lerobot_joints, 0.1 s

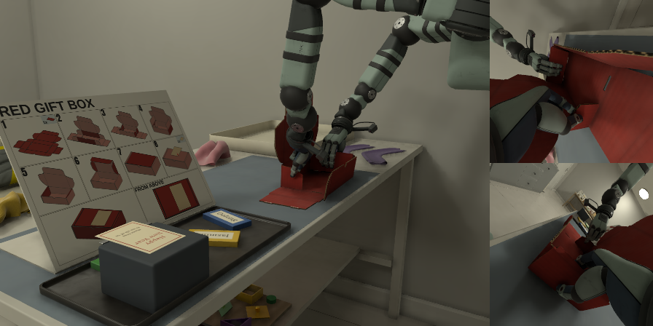R joints 94 32 28 88 -16 -25 -107, 453 -118 812, 1 20 -98, 4 98 20, 24, tips 13 22 105, 17 57 106, 3 59 105, -11 59 102. L joints 105 8 4 103 -36 15 -109, 477 88 826, 43 0 -90, -2 100 -1, 0, tips 14 -34 103, 14 -43 103, 6 -38 53, -8 -36 47. Torso joints 784. Base. Camera -48 1101 1123, 54 -81 -23, -83 -56 1
{"right_j1.pos": 93.6, "right_j2.pos": 31.5, "right_j3.pos": 27.5, "right_j4.pos": 87.9, "right_j5.pos": -16.1, "right_j6.pos": -25.4, "right_j7.pos": -107.5, "right_grip.pos": 29, "right_thumb_x.pos": 12.7, "right_thumb_y.pos": 21.6, "right_thumb_z.pos": 104.6, "right_index_x.pos": 17.5, "right_index_y.pos": 57.3, "right_index_z.pos": 105.6, "right_middle_x.pos": 3.5, "right_middle_y.pos": 58.6, "right_middle_z.pos": 105.2, "right_ring_x.pos": -10.5, "right_ring_y.pos": 58.5, "right_ring_z.pos": 102.5, "left_j1.pos": 104.9, "left_j2.pos": 7.7, "left_j3.pos": 3.6, "left_j4.pos": 102.5, "left_j5.pos": -36.1, "left_j6.pos": 14.8, "left_j7.pos": -108.6, "left_grip.pos": 0, "left_thumb_x.pos": 14.2, "left_thumb_y.pos": -33.9, "left_thumb_z.pos": 103.0, "left_index_x.pos": 14.3, "left_index_y.pos": -42.7, "left_index_z.pos": 103.1, "left_middle_x.pos": 5.6, "left_middle_y.pos": -38.0, "left_middle_z.pos": 53.0, "left_ring_x.pos": -8.4, "left_ring_y.pos": -35.7, "left_ring_z.pos": 47.4, "t1.pos": 784.4, "forward.pos": 0.0, "left.pos": 0.0, "turn_left.pos": 0.0}

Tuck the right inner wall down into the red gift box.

{"right_j1.pos": 91.3, "right_j2.pos": 32.6, "right_j3.pos": 28.7, "right_j4.pos": 85.4, "right_j5.pos": -18.7, "right_j6.pos": -28.1, "right_j7.pos": -107.7, "right_grip.pos": 23, "right_thumb_x.pos": 12.7, "right_thumb_y.pos": 22.6, "right_thumb_z.pos": 104.6, "right_index_x.pos": 17.5, "right_index_y.pos": 51.3, "right_index_z.pos": 105.6, "right_middle_x.pos": 3.5, "right_middle_y.pos": 57.9, "right_middle_z.pos": 105.3, "right_ring_x.pos": -10.5, "right_ring_y.pos": 57.2, "right_ring_z.pos": 102.3, "left_j1.pos": 104.5, "left_j2.pos": 7.7, "left_j3.pos": 3.6, "left_j4.pos": 102.0, "left_j5.pos": -36.0, "left_j6.pos": 14.5, "left_j7.pos": -108.5, "left_grip.pos": 0, "left_thumb_x.pos": 21.0, "left_thumb_y.pos": -64.4, "left_thumb_z.pos": 84.2, "left_index_x.pos": 21.4, "left_index_y.pos": -14.9, "left_index_z.pos": 82.7, "left_middle_x.pos": 5.6, "left_middle_y.pos": -38.0, "left_middle_z.pos": 52.9, "left_ring_x.pos": -8.4, "left_ring_y.pos": -35.4, "left_ring_z.pos": 47.6, "t1.pos": 784.3, "forward.pos": -0.1, "left.pos": 0.0, "turn_left.pos": 0.0}
